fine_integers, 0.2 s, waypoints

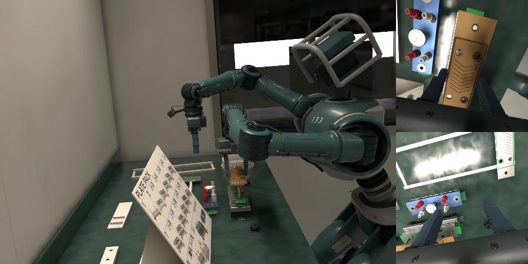R 522 -144 966, 0 0 -100, 2 -100 0, 70. L 385 0 904, 0 0 -100, -100 0 0, 51. Base. Camera 461 1409 1365, 3 -98 -21, -100 -1 -8
52166,-14391,96583,31406,245,52,6983,38457,-45,90405,22252,-22172,-19,5103,0,0,0

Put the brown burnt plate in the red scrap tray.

52718,-15363,96283,31386,379,57,6983,38490,-140,91705,22261,-22176,-31,4113,-48,-27,1
